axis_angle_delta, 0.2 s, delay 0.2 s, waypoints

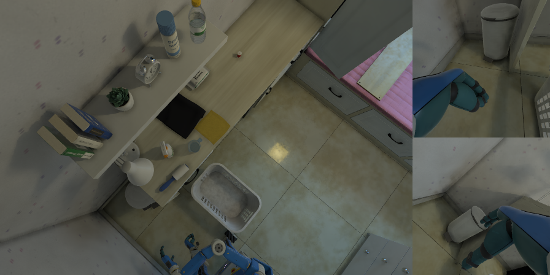R 617 147 526, 28 -16 -95, 96 6 27, 90, tips 15 -6 125, 21 99 126, 4 99 125. L 543 -20 326, 9 -54 -84, -72 -62 32, 0, tips 15 -47 121, 21 -51 125, 5 -43 122. Base. Camera 811 -451 2279, 11 -12 -99, -72 -70 0

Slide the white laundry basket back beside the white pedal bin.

right position: 0.1 0.0 -0.1; rotation: -0.68 -0.67 -0.30 0.4; gripper: 9.1; thumb: 0.0 -0.1 0.0; index: 0.0 0.1 0.0; middle: 0.0 0.0 0.0
left position: 0.0 0.0 0.0; rotation: 0.11 -0.91 -0.40 0.1; thumb: 0.5 -2.8 -1.6; index: -0.2 2.3 -1.3; middle: 0.0 0.5 -0.3
base: -3.9 -0.7 0.2
